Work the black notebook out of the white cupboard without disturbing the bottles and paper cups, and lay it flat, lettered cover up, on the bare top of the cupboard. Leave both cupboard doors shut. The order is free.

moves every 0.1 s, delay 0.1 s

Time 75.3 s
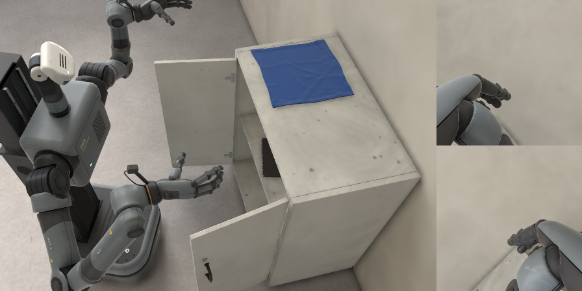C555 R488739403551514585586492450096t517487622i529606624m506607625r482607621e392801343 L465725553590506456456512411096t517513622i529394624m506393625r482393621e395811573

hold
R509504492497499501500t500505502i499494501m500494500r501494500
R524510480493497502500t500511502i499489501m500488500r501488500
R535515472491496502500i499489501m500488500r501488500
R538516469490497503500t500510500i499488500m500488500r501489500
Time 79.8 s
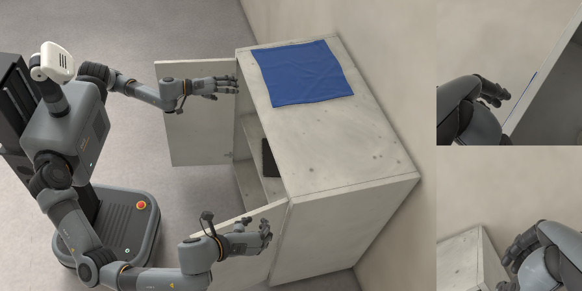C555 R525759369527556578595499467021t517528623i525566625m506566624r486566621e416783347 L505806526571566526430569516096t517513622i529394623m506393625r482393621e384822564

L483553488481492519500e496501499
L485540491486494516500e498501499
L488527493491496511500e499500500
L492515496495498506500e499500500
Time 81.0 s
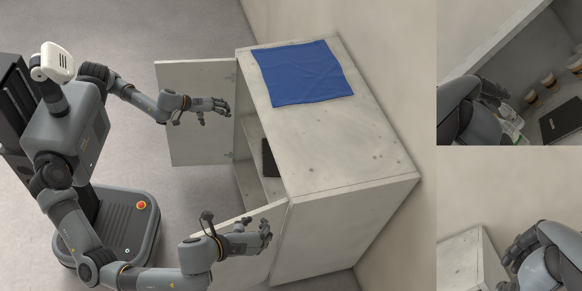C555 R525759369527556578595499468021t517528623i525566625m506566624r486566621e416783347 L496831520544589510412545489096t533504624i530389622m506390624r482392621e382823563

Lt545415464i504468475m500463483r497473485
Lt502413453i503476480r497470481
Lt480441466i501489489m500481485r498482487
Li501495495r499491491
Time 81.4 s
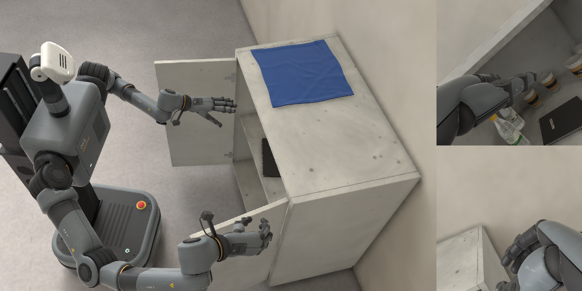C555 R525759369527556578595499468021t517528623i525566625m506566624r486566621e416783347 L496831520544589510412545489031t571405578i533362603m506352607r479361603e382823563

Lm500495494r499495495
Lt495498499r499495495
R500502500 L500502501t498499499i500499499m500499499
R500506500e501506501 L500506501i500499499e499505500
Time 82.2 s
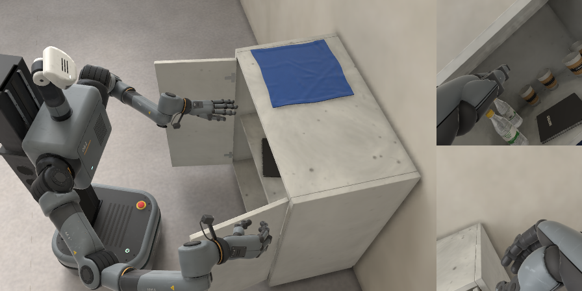C555 R525765369527556578595499468021t517528623i525566625m506566624r486566621e416787347 L496837520544589510412545490027t558397574i533359598m506347601r478355597e381827562

R500524500e499522500 L500524500i500499499e498521499
R500521500e500520500 L500520500i500499499e500520500
R500519500e500520500 L500519500i500499499e500520500
R500519500e501519500 L500519500e500520501
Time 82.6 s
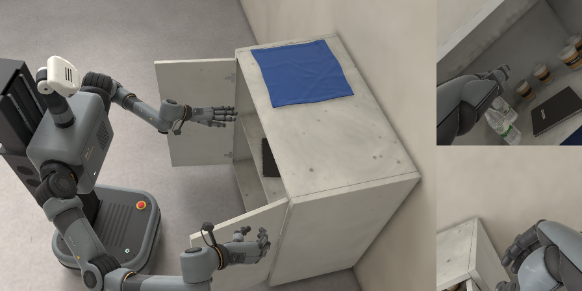C555 R525776369527556578595499468021t517528623i525566625m506566624r486566621e416799347 L496848520545589510412545490028t558397574i533357597m506347601r478355597e381838562

R500519500e500520500 L500520500e500520501
R499520500e500520500 L500520500e500520500
R499520500e500520500 L499519500e500520500
R500520500e500520500 L499520500e500520500
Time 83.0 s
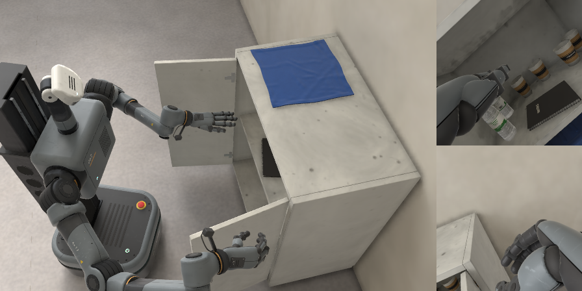C555 R525784369527556578595499468021t517528623i525566625m506566624r486566621e416806347 L496856520544589510412545490028t558397574i533357597m506347601r478355597e381845562

R500520500e501520500 L500521500e500521500
R500520500e501520500 L500520500e500521500
R500519501e501520500 L500519500e501520500
R500519501e500519500 L500519500e500520500
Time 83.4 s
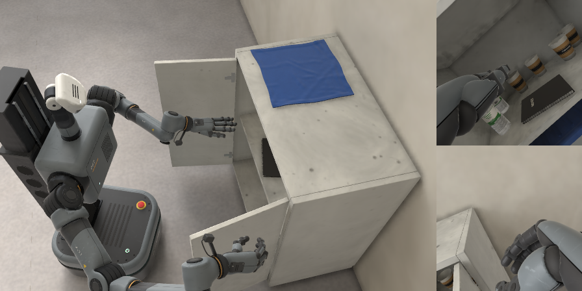C555 R525793369527556578595499468021t517528623i525566625m506566624r486566621e416815347 L496864520544589510412545490028t558397574i533357597m506347601r478355597e381854562

R500519500e500519500 L500519500e500520500
R500520499e500520500 L500520500e500520500
R500520500e500520500 L500519500e500520501
R500517500e501518500 L500516500e502520501
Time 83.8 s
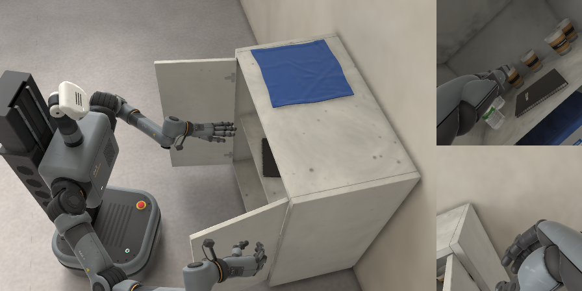C555 R525801369527556578595499468021t517528623i525566625m506566624r486566621e416823347 L496873520544589510412545490028t558397574i533357597m506347601r478355597e381863562

R500511500e502513500 L500511500e503516502
Re502507500 Le502508501
L500501501
hold
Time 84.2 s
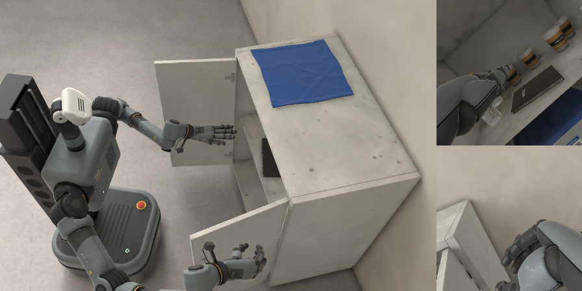C555 R525805369527556578595499467021t517528623i525566625m506566624r486566621e416829347 L496877520545589510412545490028t558397574i533357597m506347601r478355597e382869563

hold
hold
hold
hold
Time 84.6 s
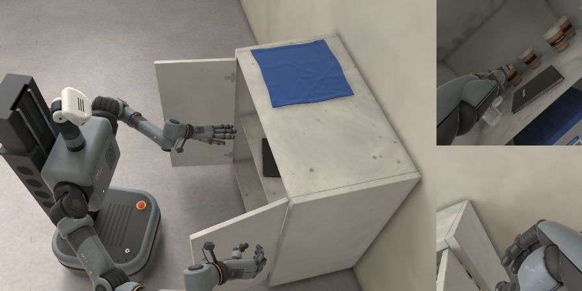C555 R525805369527556578595499467021t517528623i525566625m506566624r486566621e416829347 L496877520544589510412545490028t558397574i533357597m506347601r478355597e382869563

L519508494499498504500
L538516489497496508500
L547518487497496509500
R500501500 L546518487497497509500e553505481
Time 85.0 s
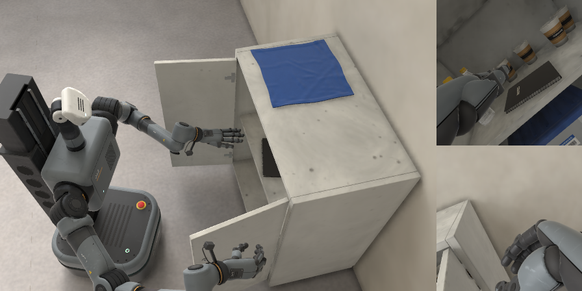C555 R525805369527556578595499467021t517528623i525566625m506566624r486566621e416829347 L509883517536593509408537484028t558397574i533357597m506347601r478355597e398873557

L545517487497497509500e551501480
L545517487497496509500e548499477
L546518487497496509500e547497475
L545518489497496508500e543493474
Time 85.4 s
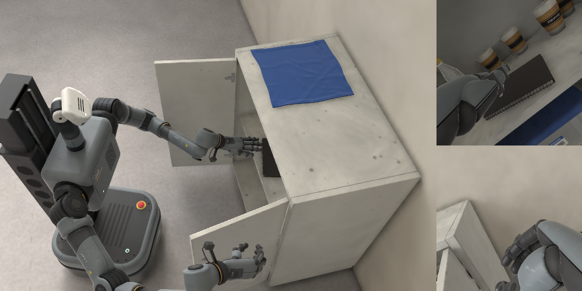C555 R525805369527556578595499467021t517528623i525566625m506566624r486566621e416829347 L526889511523597506405524478028t558397574i533357597m506347601r478355597e414873550

L543518492498497506500e538491476
L541517497499498504500
L539517503499499502500
L535516506
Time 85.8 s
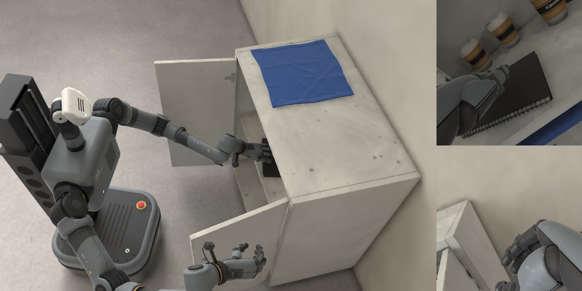C555 R525805369527556578595499467021t517528623i525566625m506566624r486566621e416829347 L546898509513599504404514474028t558397574i533357597m506347601r478355597e435868537

L522510506
hold
hold
hold
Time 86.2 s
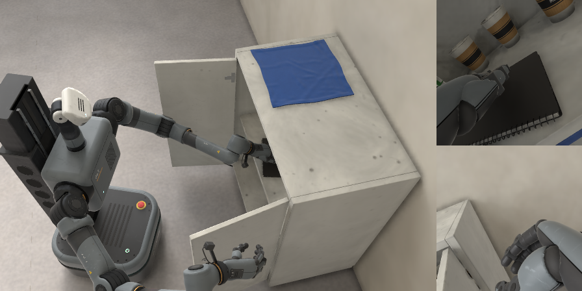C555 R525805369527556578595499467021t517528623i525566625m506566624r486566621e416829347 L552901510513599504404514474028t558397574i533357597m506347601r478355597e438866535

hold
hold
L500511500
L500521500
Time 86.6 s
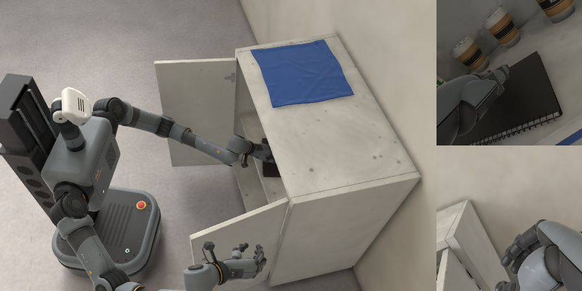C555 R525805369527556578595499468021t517528623i525566625m506566624r486566621e416829347 L552901510514599504405514474028t558397574i533357597m506347601r478355597e438866535

L500524500
L500520500
R500500500 L499523500i500503503
L499527501i500503503
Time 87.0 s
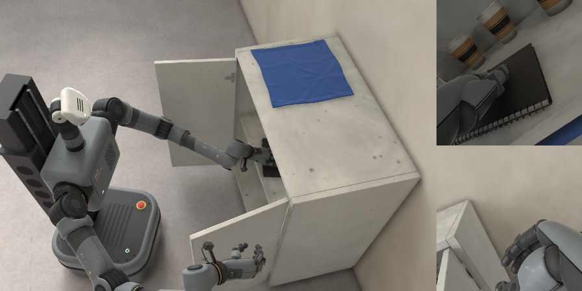C555 R524805369528556578595499468021t517528623i525566625m506566624r486566621e416829347 L552908510518598505405518474031t558397574i534355594m506343596r478353594e436868534

L498525501i500503503m500505507r500503503
Lm500507509
L497519501i499504505r501506507
L495518501m500506509r501507508
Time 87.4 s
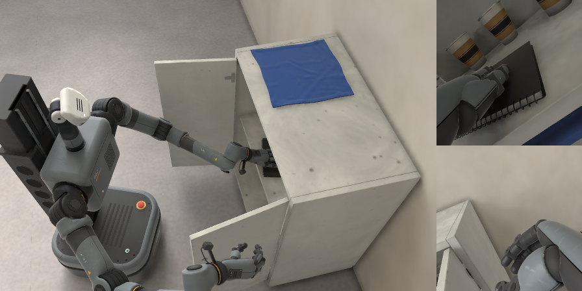C555 R524805369528556578595499468021t517528623i525566625m506566624r486566621e416829347 L552910510521598506406522474034t558397574i534353590m506341593r478351591e435869534

L493517500i499506507m500507510r501507509
L491517500i499507508m500508511r501509510
L489517499i499508510m500512515r501510512
L486517498i499508510m500513516
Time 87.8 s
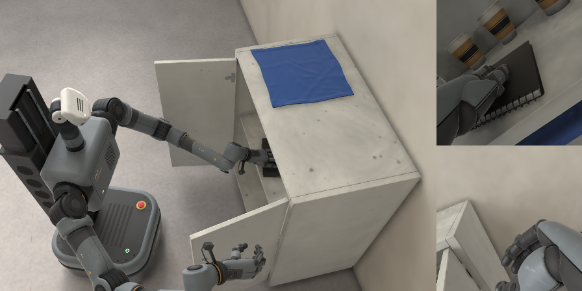C555 R524805369528556578595499467021t517528623i525566625m506566624r486566621e416829347 L551910510521598506406522474034t558397574i534352589m506340592r478351590e434870534

L483518498i499509511m500514517r501511513
L480518497i499509511m500514516r501511513
L476519497i499509511m500515517r501511513e489505506
L473519496i499509511m500516517
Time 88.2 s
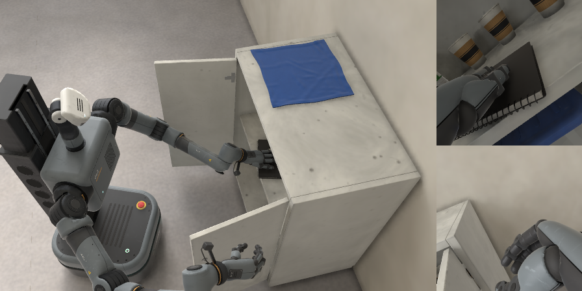C555 R524805369528556578595499467021t517528623i525566625m506566624r486566621e416829347 L546910508522597506406522475032t558397574i534354592m506342595r478353593e430872536

L471520496i499510511m500516517r501511512
R502501500 L472520496i499511512m500517518r501512512
L476521497i498512513m500518518
L481520498m500519518
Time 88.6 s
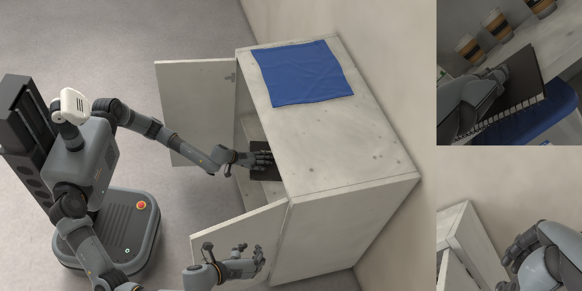C555 R524805369527556578595499468021t517528623i525566625m506566624r486566621e416829347 L536909506522597506406523475030t558397574i534356595m506344598r478355596e424875539

R503502501 L487511499i498512512m500519518r501511511
L493501501m500520518
L497492502
L498486502r501507506
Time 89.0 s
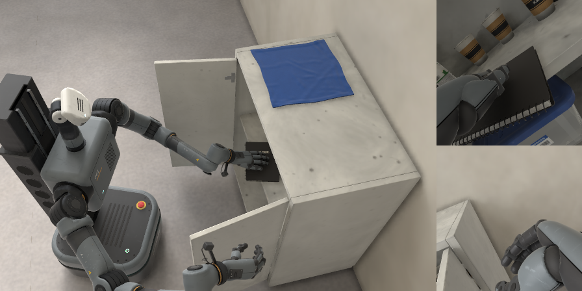C555 R525805369527556578595499468021t517528623i525566625m506566624r486566621e416829347 L533905505519598505405520475022t558397574i532364604m506353607r479363604e422875540

L499481501i499507505r501504504e510493503
L497476500i501495496m500510507r499493494
L484474496i501492493m500495496r499491492
L469477492500500500500i501490491m500485488
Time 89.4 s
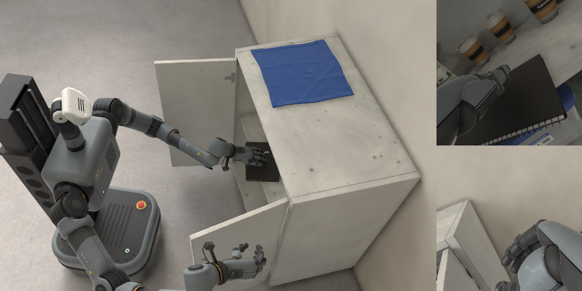C555 R525805369527556578595499468021t517528623i525566625m506566624r486566621e416829347 L531897505515599504405515474015t558397574i532366605m506365617r479362604e424873541

L465482489500502497500i501494493m500484486r500496495
L468486487501503494500m500490490
L474491485502504490500
L477494484503506487500m500498498r500499499
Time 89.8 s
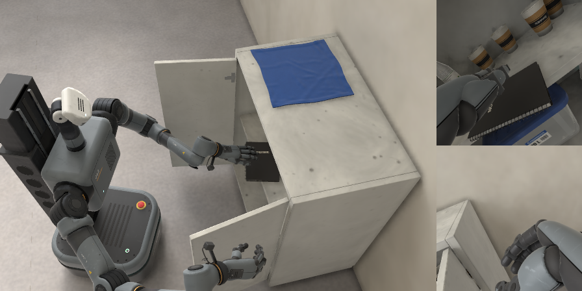C555 R525805369527556578595499468021t517528623i525566625m506566624r486566621e416829347 L518890500522597505405523477027t558397574i533358597m506348602r478356598e416876544

L479495484503506486500
L479496483502506485500
L479497483502507484500
L481497484502507486500e478498510
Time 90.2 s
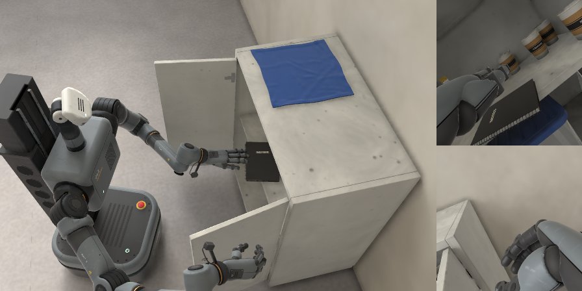C555 R525805369527556578595499468021t517528623i525566625m506566624r486566621e416829347 L509887493543590506411544487028t558397574i533357596m506347601r478356597e405878547

L488498490501504491500e489498507
L496500496e496499503
hold
hold
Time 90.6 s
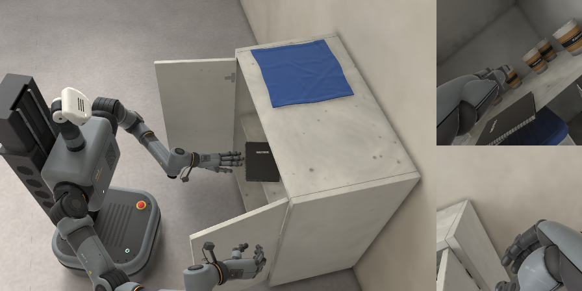C555 R525805369527556578595499468021t517528623i525566625m506566624r486566621e416829347 L506886490553584505416553492028t558397574i533357596m506347601r478356597e399877550

hold
hold
Lt509506503i500504505m500502502
Lt522528518i498513514m500511510r501505505
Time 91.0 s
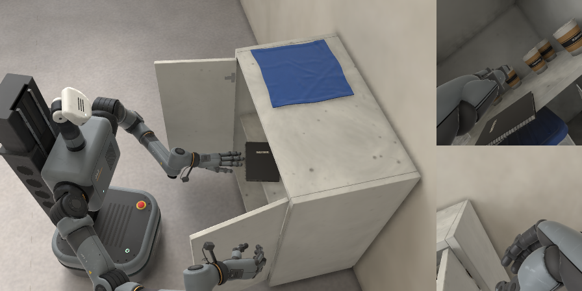C555 R525805369527556578595499468021t517528623i525566625m506566624r486566621e416829347 L506886490553585505416553492028t558397574i533358596m506347601r478356597e399877550

Lt516558536i497522519m500527518r502516514
Lt485583545i497529520m500536518r503525519
Lt440590532i498520513m500529512r503529517
Lm500520506
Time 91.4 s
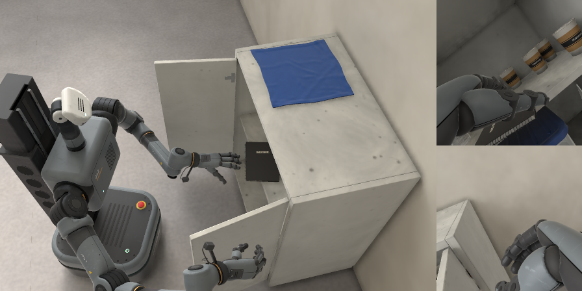C555 R525805369527556578595499468021t517528623i525566625m506566624r486566621e416829347 L506886490553585505416553492078t556480623i530387620m506383622r481381616e399877550

Lt467531500i499507503r501513505
Lt487512497m500505501
Lt495498500i499507503m500503500r500504501
L502503504501500494500t495491501i499513502m500507500r501507500
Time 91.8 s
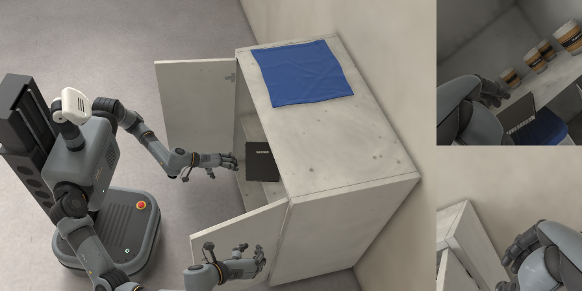C555 R525805369527556578595499468021t517528623i525566625m506566624r486566621e416829347 L506886490553585505416553492096t520511623i529393623m506393625r482393621e399877550

L504507508502500486500t498485501i498517502m500512500r501512500
L505511511502500482500t499487500m500512500r501512500
L505512511502500481500t500490500i499510500m500512500r501512500
L505512511502500481500t500489500i499510500m500512500r501512500
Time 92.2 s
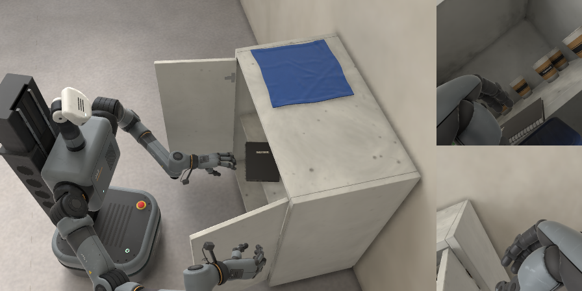C555 R525805369527556578595499468021t517528623i525566625m506566624r486566621e416829347 L508889494569572508428569493071t517495624i527410625m506406625r483406621e395877552

L506512511501500481500t500493500i499510500m500512500r501512500e503495508
L506512511501500481500t500494500i500504500m500512500r501511500
L506512511502500481500i500505500m500505500r500505500
L506512511502500481500t500497500m500504500r500504500
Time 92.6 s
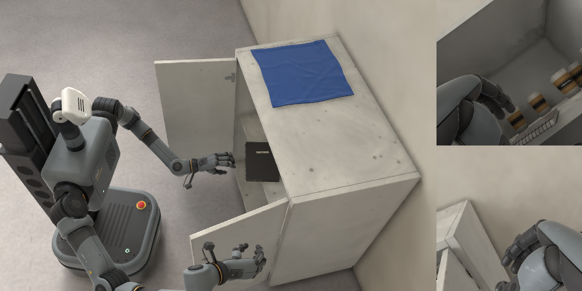C555 R525805369527556578595499468021t517528623i525566625m506566624r486566621e416829347 L511894499588546510454589495049t517486624i527420625m506421625r485421621e396875555

L507512511502500481500t500497500m500502500
L507511511502501481500i500503500
L507511511502500481500t500501500i500500499
L508511511502500481500t500499500
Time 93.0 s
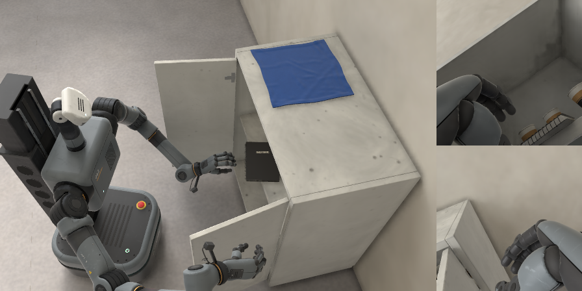C555 R525805369527556578595499467021t517528623i525566625m506566624r486566621e416829347 L515898504598519511481598498044t517484624i526424625m506423625r485423621e404875552

L508511511502500481500i500499500
L505508508501500487500
hold
hold
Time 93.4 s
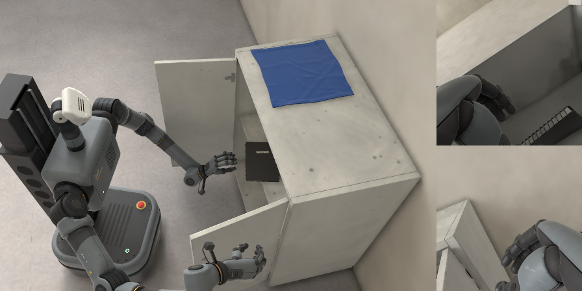C555 R525805369527556578595499467021t517528623i525566625m506566624r486566621e416829347 L517901507599499511501600500044t517483624i526423625m506423625r485423621e412876546

hold
hold
hold
hold
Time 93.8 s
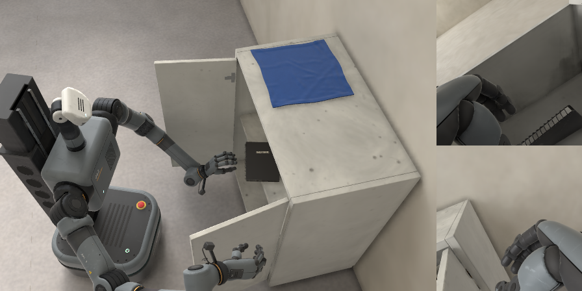C555 R525805369527556578595499468021t517528623i525566625m506566624r486566621e416829347 L517900507599500511500600500044t517483624i526423625m506423625r485423621e412876546

hold
hold
hold
hold
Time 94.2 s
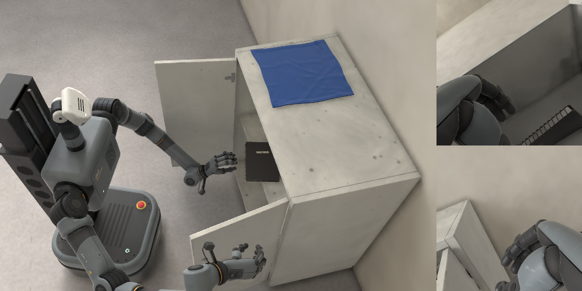C555 R525805369527556578595499468021t517528623i525566625m506566624r486566621e416829347 L517900507599500511500600500044t517483624i526423625m506423625r485423621e412876546

hold
hold
hold
hold
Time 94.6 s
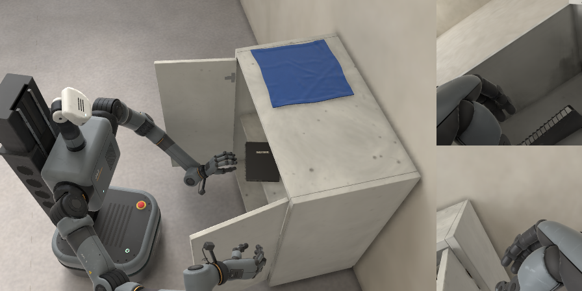C555 R525805369527556578595499468021t517528623i525566625m506566624r486566621e416829347 L517900507599500511500600500044t517483624i526423625m506423625r485423621e412876546

hold
hold
hold
hold
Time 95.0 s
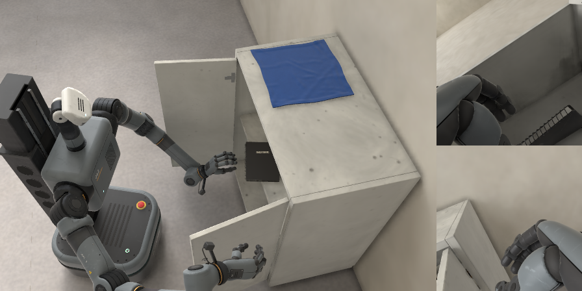C555 R525805369527556578595499468021t517528623i525566625m506566624r486566621e416829347 L517900507599500512500600500044t517483624i526423625m506423625r485423621e412876546

hold
hold
hold
hold
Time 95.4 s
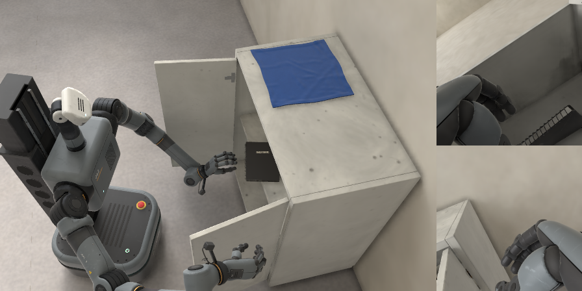C555 R525805369527556578595499468021t517528623i525566625m506566624r486566621e416829347 L517900507599500511500600500044t517483624i526423625m506423625r485423621e412876546

hold
hold
L516502502
L533503504
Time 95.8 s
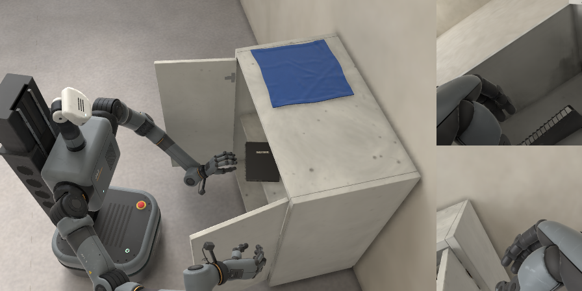C555 R525805369527556578595499468021t517528623i525566625m506566624r486566621e416829347 L517901508599500511500600500044t517483624i526423625m506423625r485423621e412876546

L539502504
R500500500 L537500504
L529499503
L520500502
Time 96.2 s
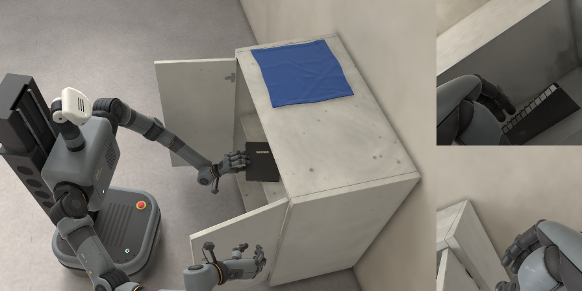C555 R525805369527556578595499467021t517528623i525566625m506566624r486566621e416829347 L535901509599500511501600500044t517483624i526423625m506423625r485423621e426874537

L510500502
L503500501500500500500
hold
Lt500497500i500504500m500503500r500503500
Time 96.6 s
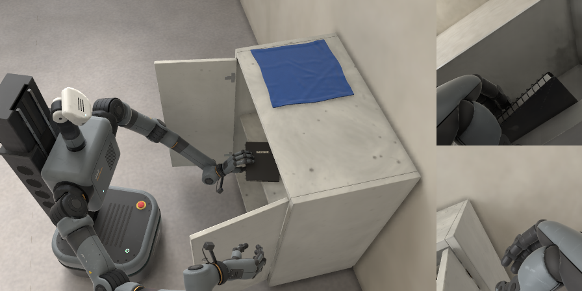C555 R525805369527556578595499468021t517528623i525566625m506566624r486566621e416829347 L537901510599500511500600500044t517483624i526423625m506423625r485423621e428874535

Lt500495500i499506500m500505500r500505500
Lt500495500m500505500r500505500
Lt500495500i499506500m500505500r500505500
Lt500496500i499506500m500505500r500505500
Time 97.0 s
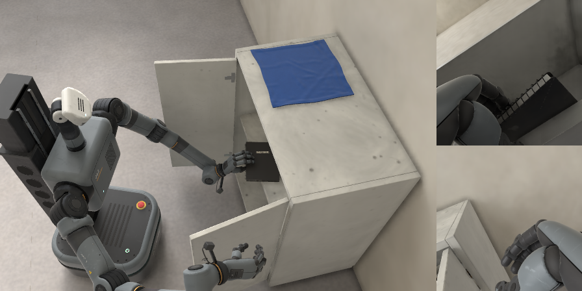C555 R525805369527556578595499468021t517528623i525566625m506566624r486566621e416829347 L537901510599500511500600500034t517479624i526429625m506428625r485428621e428874535

Lt500495500i499506500m500505500r500505500
Lt500495500i499506500m500505500r500505500
Lt500495500i499506500m500505500r500505500
Lt500495500i499507500m500505500r500505500
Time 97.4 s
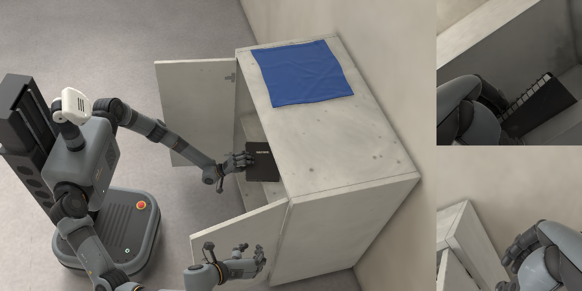C555 R525805369527556578595499468021t517528623i525566625m506566624r486566621e416829347 L537901510599500511500600500022t517473624i525436625m506434625r486434621e428874535

Lt500495500i499507500m500505500r500505500
Lt500495500i500502500m500505500r500505500
Lt500494500i500501499m500505500r500505500
Lt500494500m500506500r500505500
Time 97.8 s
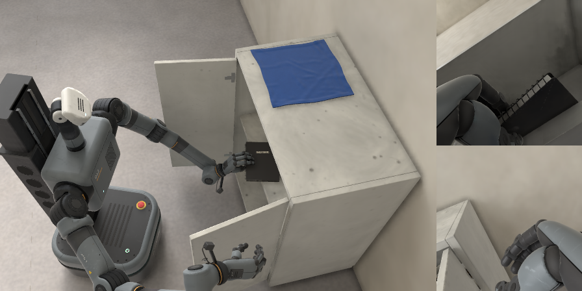C555 R525805369527556578595499468021t517528623i525566625m506566624r486566621e416829347 L537901510599500511501600500011t517467624i525440626m506440625r486440621e428874535

Lt500494498i499507498m500502499r500502499
Lt502483494i499514496m500505497r500504498
Lt503473488i498519493m500508495r500505498
Lt504470486i498520492m500509495
